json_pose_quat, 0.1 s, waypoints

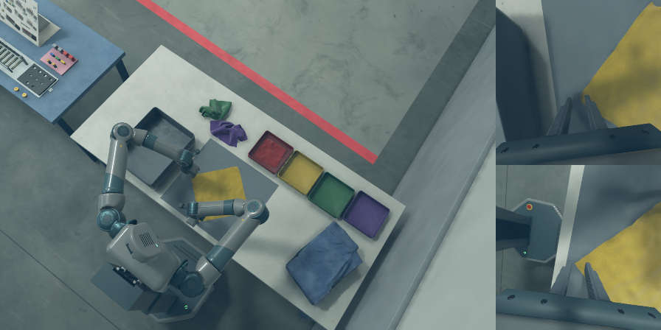R 364 -9 832, 3 -1 -100, 100 6 3, 32. L 549 198 832, 0 -3 -100, 5 -100 3, 32. Base. Camera 105 -406 2976, 30 16 -94, 58 -81 5
{"right": {"position": [0.364, -0.009, 0.832], "rotation": [0.012, 0.687, 0.726, 0.008], "gripper": 0.032}, "left": {"position": [0.549, 0.198, 0.832], "rotation": [0.015, 1.000, 0.026, 0.002], "gripper": 0.032}, "base": [0.000, 0.000, 0.000]}

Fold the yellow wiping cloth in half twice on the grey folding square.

{"right": {"position": [0.365, -0.008, 0.840], "rotation": [0.002, 0.687, 0.727, -0.001]}, "left": {"position": [0.548, 0.196, 0.840], "rotation": [0.002, 1.000, 0.026, -0.001]}, "base": [0.000, 0.001, 0.000]}
